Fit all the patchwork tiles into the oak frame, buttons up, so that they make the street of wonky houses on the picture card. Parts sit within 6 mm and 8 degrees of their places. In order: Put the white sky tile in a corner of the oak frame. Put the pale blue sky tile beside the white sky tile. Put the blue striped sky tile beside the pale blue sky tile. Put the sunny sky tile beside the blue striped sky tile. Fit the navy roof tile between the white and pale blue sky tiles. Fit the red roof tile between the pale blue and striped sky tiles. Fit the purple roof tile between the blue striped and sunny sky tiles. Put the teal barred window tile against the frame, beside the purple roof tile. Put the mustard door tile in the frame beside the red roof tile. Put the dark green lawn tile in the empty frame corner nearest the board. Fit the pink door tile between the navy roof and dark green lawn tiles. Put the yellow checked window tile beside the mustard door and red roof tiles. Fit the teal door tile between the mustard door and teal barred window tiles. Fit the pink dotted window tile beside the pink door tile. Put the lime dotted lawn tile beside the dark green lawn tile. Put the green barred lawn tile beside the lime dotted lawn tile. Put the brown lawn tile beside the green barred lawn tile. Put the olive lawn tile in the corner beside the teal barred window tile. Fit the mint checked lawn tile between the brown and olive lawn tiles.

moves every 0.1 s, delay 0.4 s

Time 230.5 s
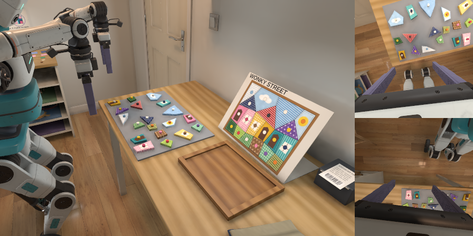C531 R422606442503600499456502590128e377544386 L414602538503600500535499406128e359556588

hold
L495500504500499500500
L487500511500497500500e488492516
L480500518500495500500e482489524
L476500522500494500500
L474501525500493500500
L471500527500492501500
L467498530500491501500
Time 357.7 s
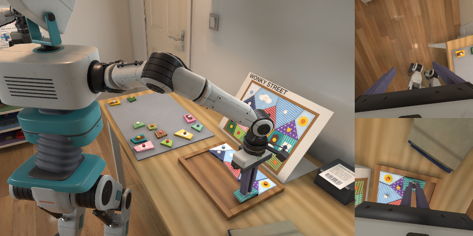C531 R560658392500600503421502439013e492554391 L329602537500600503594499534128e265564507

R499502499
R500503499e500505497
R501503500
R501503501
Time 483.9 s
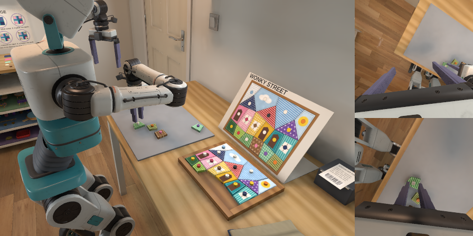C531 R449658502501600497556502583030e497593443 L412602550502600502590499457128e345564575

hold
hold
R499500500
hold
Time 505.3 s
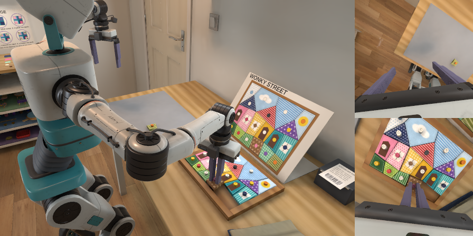C531 R533659408497600499584502445013e486583348 L412602550502600502590499457128e345564575

R499502500
R499502500
R500502500
R500501500
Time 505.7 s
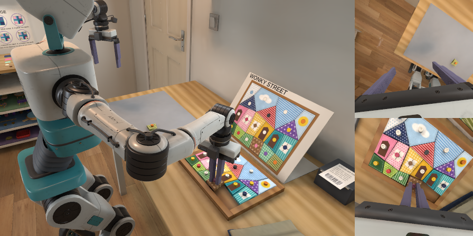C531 R533660408497600499584502445013e486583348 L412602550502600502590499457128e345564575

R499501500
R499501500
hold
R500501500
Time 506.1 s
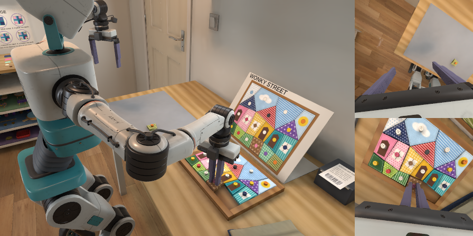C531 R533661408497600499584502445013e486583348 L412602550502600502590499457128e345564575

R500502500
hold
R501501500
hold
hold
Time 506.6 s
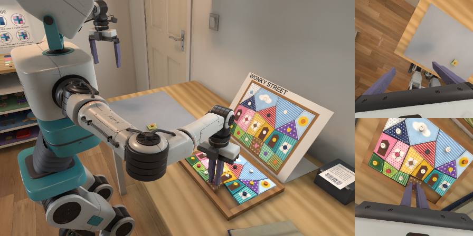C531 R532661408497600499584502445013e486583348 L412602550502600502590499457128e345564575

hold
hold
hold
hold
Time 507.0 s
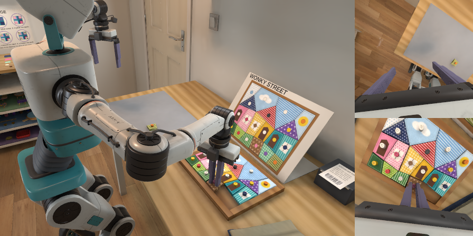C531 R533662408497600499584502445013e486583348 L412602550502600502590499457128e345564575

hold
hold
R500500501
hold
hold
R499499501
hold
R500500501
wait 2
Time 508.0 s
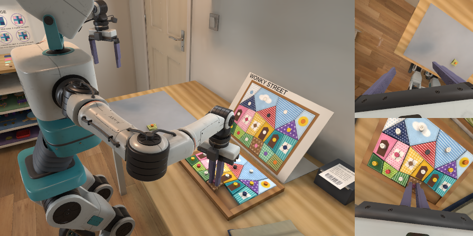C531 R533662408497600499584502445013e486583348 L412602550502600502590499457128e345564575

hold
hold
hold
hold
hold
hold
R500500500500500500517
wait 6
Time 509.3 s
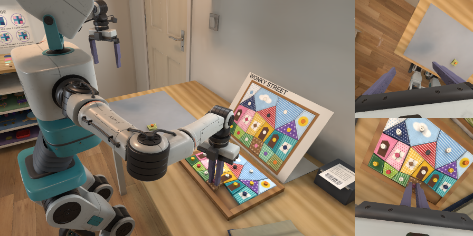C531 R532662408497600499584502445013e486584348 L412602550502600502590499457128e345564575

hold
R500493500
R500486500
R498484502
R496485505
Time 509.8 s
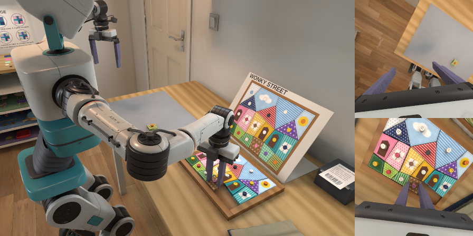C531 R532662408497600499584502445030e486584348 L412602550502600502590499457128e345564575

R491489512
R485494520
R479498528
R474500535e513500513
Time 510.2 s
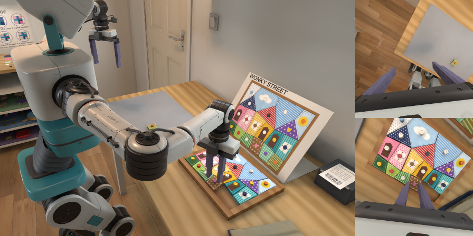C531 R532655409497600499584502445030e486583348 L412602550502600502590499457128e345564575

R471501540
R470500544
R470500544
R471499545e522505533
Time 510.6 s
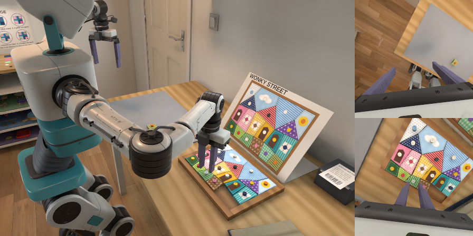C531 R523654421497600499584502445030e489583352 L412602550502600502590499457128e345564575

R471499545
R472499546
R472499545
R471499543
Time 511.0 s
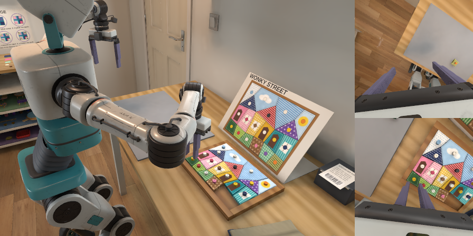C531 R511654438497600499584501445030e496585360 L412602550502600502590499457128e345563575

R470500542
R470501542e509503549
R471502543500501501500e506502551
R472502545
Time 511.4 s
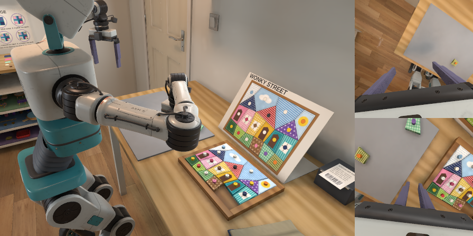C531 R498653457497600499584501445030e505588378 L412602550502600502590499457128e345564575

R471502545
R470501543
R472500538
R477499531
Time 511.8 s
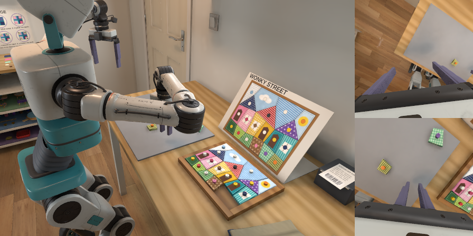C531 R484654479497600498583502445030e509590406 L412602550502600502590499457128e345564575

R483501523
R489504515
R494508508501500500500
R497512504
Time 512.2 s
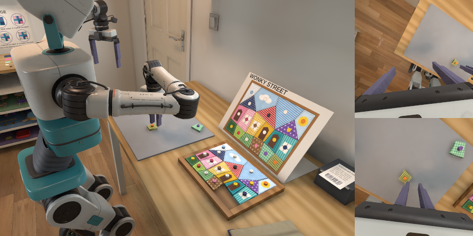C531 R473654494497600498583502445030e506591422 L412602550502600502590499457128e345564575

R499514502
R500514501
R500510500
R500505500
